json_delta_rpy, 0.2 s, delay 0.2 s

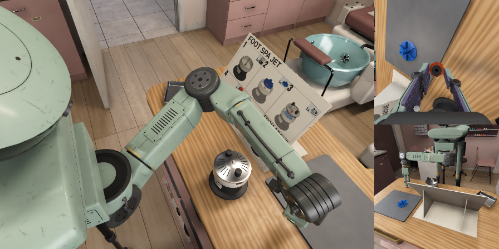R 667 -190 91, 34 13 -93, -85 -38 -37, 32. Base. Camera 294 -310 752, 25 60 -76, 92 -39 0

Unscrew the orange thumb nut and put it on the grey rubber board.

{"arm": {"position": {"x": 5.5, "y": -10.4, "z": 0.2}, "rotation": {"roll": 6.2, "pitch": -1.7, "yaw": -14.4}, "grip": 0.22}}
